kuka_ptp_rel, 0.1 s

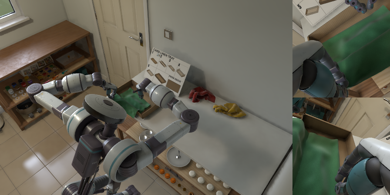R joints 123 11 -89 100 70 -58 31, 655 285 885, 0 1 -100, 47 88 1, 0, tips 22 49 152, 29 68 154, 6 71 154. L joints 115 105 -81 135 78 -64 31, 483 470 878, -17 1 -98, -98 4 17, 0, tips 21 -45 154, 30 -63 155, 6 -62 154. Torso joints 305. Base. Camera -260 -816 2293, 47 53 -71, 71 -70 -6

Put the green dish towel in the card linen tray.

R: PTP_REL {A1 -0.65, A2 1.15, A3 -0.23, A4 0.80, A5 -0.52, A6 0.37, A7 -0.29}
R: GRIP(3.5)
